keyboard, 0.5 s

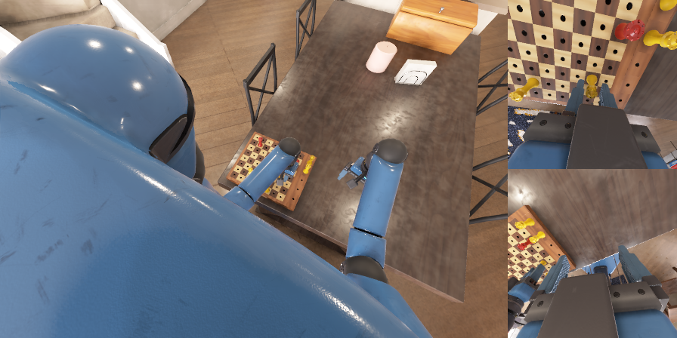R 356 706 290, 0 100 0, 72 0 -69, 94. L 119 837 385, 0 100 0, 89 0 -46, 31. Camera 911, 0 89 45, 100 0 0

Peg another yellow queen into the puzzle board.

L> d17 r50 w8
